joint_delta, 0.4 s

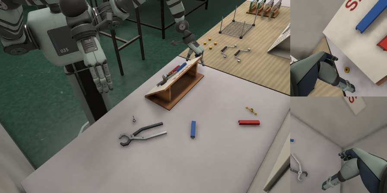R joints 143 -14 57 62 64 -30 -11, 550 71 331, 0 0 -100, 100 0 0, 81, tips 13 -10 103, 18 89 104, 3 89 105, -11 90 102. L joints 145 43 -71 115 -46 15 -40, 264 580 31, -1 -1 -100, -87 -50 1, 59, tips 13 9 104, 13 -88 104, 5 -37 63, -8 -34 55. Torso joints 730. Base. Camera 1021 40 675, -69 21 -69, 38 92 -11

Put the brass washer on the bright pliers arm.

L494508509495504505500487t500490497i500508499m500500501r500500500 B500500500
